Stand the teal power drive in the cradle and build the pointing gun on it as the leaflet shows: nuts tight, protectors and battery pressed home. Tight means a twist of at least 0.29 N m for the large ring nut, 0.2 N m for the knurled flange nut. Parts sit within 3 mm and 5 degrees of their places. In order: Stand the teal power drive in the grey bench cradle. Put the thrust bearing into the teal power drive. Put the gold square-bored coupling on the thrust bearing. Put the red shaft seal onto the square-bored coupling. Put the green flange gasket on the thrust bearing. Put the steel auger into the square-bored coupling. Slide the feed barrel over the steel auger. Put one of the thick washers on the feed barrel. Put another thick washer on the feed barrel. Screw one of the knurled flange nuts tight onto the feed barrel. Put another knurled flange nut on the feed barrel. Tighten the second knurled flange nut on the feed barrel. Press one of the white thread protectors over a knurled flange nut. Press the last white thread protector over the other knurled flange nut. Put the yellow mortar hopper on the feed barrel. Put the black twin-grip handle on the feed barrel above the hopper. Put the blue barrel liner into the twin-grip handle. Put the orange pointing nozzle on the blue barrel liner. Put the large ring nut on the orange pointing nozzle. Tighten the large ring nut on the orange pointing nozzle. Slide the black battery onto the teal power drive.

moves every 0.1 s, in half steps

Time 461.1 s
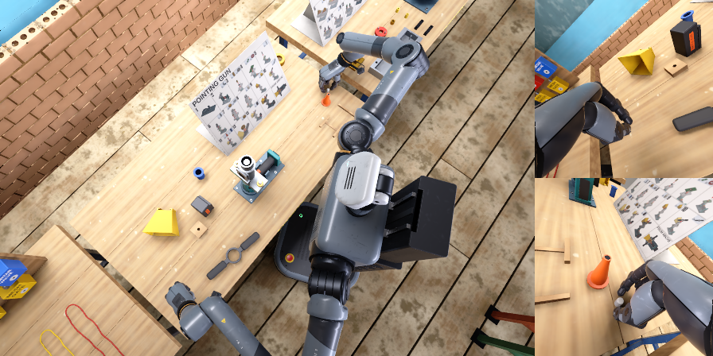C573 R567823454507598484402504482009t517529623i525565625m506544575r487540567e609715410 L433795240500600500580500440000t515460622i524449624m506456569r487459561e527745175

Rt500503500i500496500
Rt500503500
Rt500503500i500496500
Rt500503500i500496500
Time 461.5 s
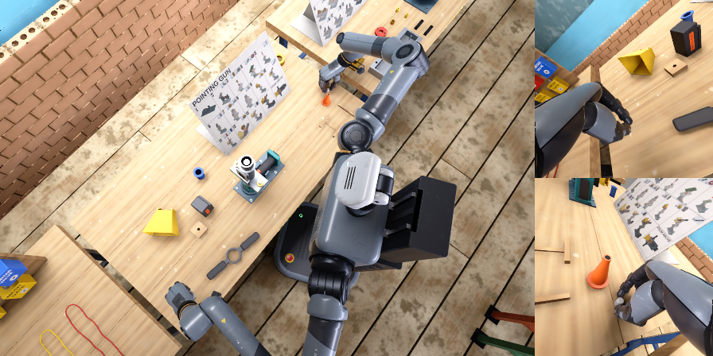C573 R567823454507598484402504482003t517533623i525561625m506544575r487540567e609715410 L433795240500600500580500440000t515460622i524449624m506456569r487459561e527745175

Rt500504500i500496500
Rt500501500i500499500
Rt501504498i500496498m500500499r500500499
Rt501508497i500492497m500500497r500500497
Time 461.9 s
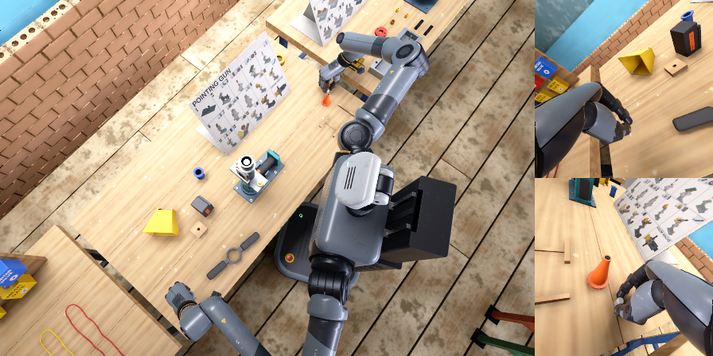C573 R567823454507598484402504482001t517534624i525559625m506544575r487540566e609715410 L433795240500600500580500440000t515460622i524449624m506456569r487459561e527745175

Rt501509497i499491497
Rm500500497r500500497
Rm500500497r500500497
Rt502509498m500500497r500500497
